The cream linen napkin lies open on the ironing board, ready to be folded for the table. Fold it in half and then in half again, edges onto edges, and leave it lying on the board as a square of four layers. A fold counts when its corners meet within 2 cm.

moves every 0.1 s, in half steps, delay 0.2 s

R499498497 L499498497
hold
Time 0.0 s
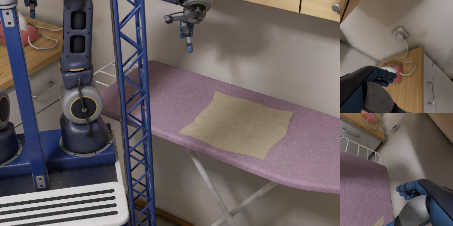C533 R506689639500600500483500598081t513490603i518589604m503590605r489590602e437621599 L378685700500600500517500402080t513510603i518411604m503411605r489410602e364621596

Li501500500r500509501
Lm501500500r500536496
Li502500500m502500500r502554473
Lr502543457
Lr502520463
hold
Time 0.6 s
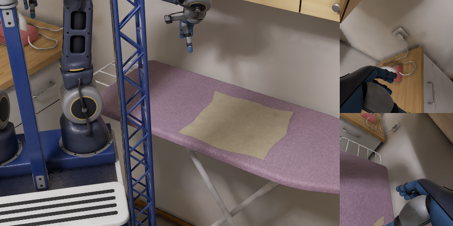C533 R506689639500600500483500598081t513490603i518589604m503590605r489590602e437621599 L378685700500600500517500402080t513510603i519411604m505411605r490458587e364621596

Lr500501494
Lr500500496
Lr500499496
Ri501500500r500491501
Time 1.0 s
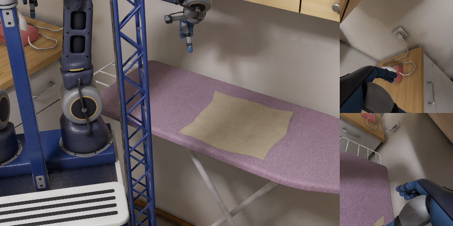C533 R506689639500600500483500598081t513490603i518589604m503590605r489590602e437621599 L378685700500600500517500402080t513511603i520411604m505411605r491467559e364621596

Rm501500500r500464495
Ri502500500m502500500r502447473
Rr502457456
Rr502481464
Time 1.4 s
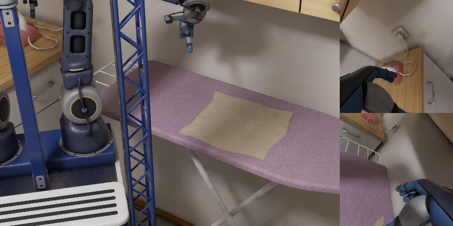C533 R506689639500600500483500598081t513490603i519589604m504590605r489565601e437621599 L378685700500600500517500402080t513511603i520411604m505411605r491466555e364621596

Rr501496482
Rr500499494
Rr500500495
R501504498 L501504498
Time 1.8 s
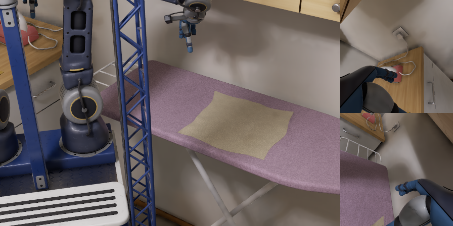C533 R506689639500600500483500598081t513489603i520589604m505590605r492533560e437621599 L378685700500600500517500402080t513511603i520411604m505411605r491466555e364621596

R501518498r500501498e502518501 L501518498e500518500
R499536497e500536500 L501534498e500536500
R499544497e500544500 L499544497e500544500
R499542497e500542500 L499544497e500542500
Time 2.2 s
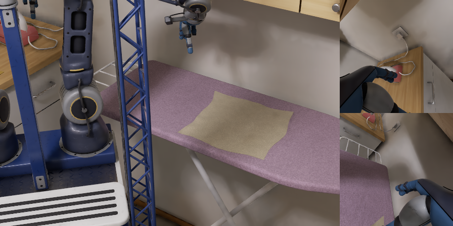C533 R506693639500600500483500598081t513489603i520589604m505590605r491534556e438624599 L378689700500600500517500402080t513511603i520411604m505411605r491466555e364624596

R501538498e500542500 L499538497e501542498
R501524498e498534499 L501522498e499534497
hold
R499498497
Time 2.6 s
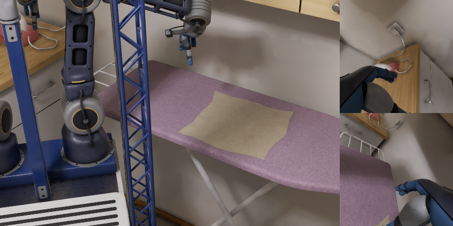C533 R506701639500600500483500598081t513489603i520589604m505590605r491534556e438633599 L378697700500600500517500401080t513511603i520411604m505411605r491466555e364633596

hold
L499500497
hold
R502500496t500510501i500492501m500489500 L505500494t500490501i500508501m500511500
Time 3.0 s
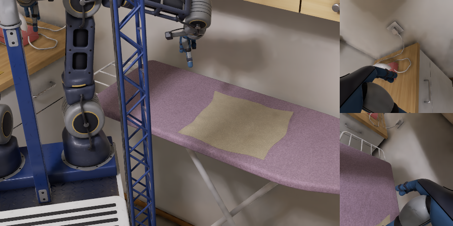C533 R506701639500600500483500598081t513489603i520589604m505590605r491534556e437633599 L378697700500600500517500401080t513511603i520411604m505411605r491466555e364633596

R506502492500502500500t500512501m500488500 L519502487500502500500t500488501m500512500
R512506488500506500500t500507501m500489500 L537506478500506500500t500493501m500510500
R520510485500508500500t500505500i500495500 L555510469500508500500t500495500i500505500
R525512481502508501500t500501500i500499500m501500500 L567514461502510501500t500499500i500501500m500501500
R528514478502510501500t500510501i500496501m500497500r500500499 L578516457500512500500t500490501i500504501m500504500r500500499
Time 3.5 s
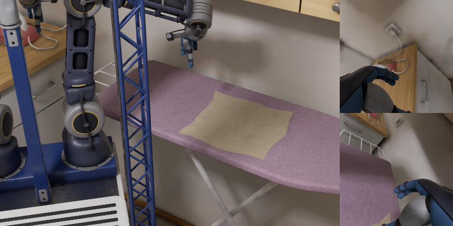C533 R508702637500600500485500599067t513499605i520581605m505577605r491534556e439633599 L384699697500600500515500401067t513501605i520419605m505422605r491466555e365633594

R530514479501512498500t500501500i500498500m500499500r501500500 L583516455500512500500t500499500i500502500m500501500r501500500
R532516480501512498500t500508500i500495500m500495499r500500499 L586516455501512498500t500491500i500505500m500504499r500500499
R532516480500510500500t501517499i500491500m500491499r500500498 L586518455501514498500t501482499i500509500m500509499r500500498
R532514480500510500500t500497499i500501499m500502500r499500500 L585518456500514500500t500503499i500499499m500498500r500500501
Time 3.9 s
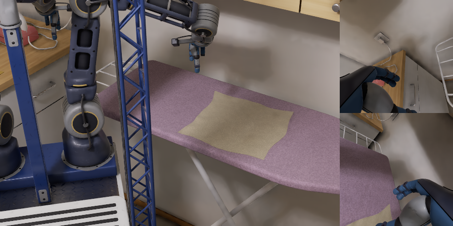C533 R514706634500600501493499600059t513505605i520577606m505575605r492534555e444634600 L401702688500600500506500400058t513495605i520423606m505425605r492466555e366633591

R532514480500512500500i500503500r500500501 L585518456500512500500i500497500r500500501
R532516480500512500500 L587518457500512500500
R531516482500512500500t500495500 L587518457500512500500m500498500
R533514482500512500500 L586516459500512500500t500502500
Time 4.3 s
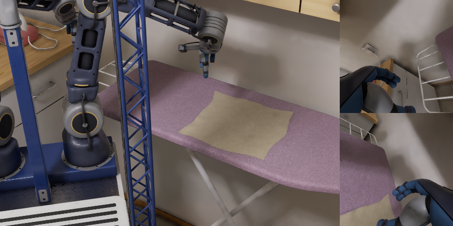C533 R522710629500600501503499600059t513504604i520576606m505576605r492534555e449635600 L422707678500600500495500400059t513496604i520424606m505424605r492466555e368633593

R533514482500512500500 L586518459500512500500
R533516482501510498500 L588518460501514498500
R532516484501510498500 L588516460501514498500
R534514485500512500500 L588516460500512500500
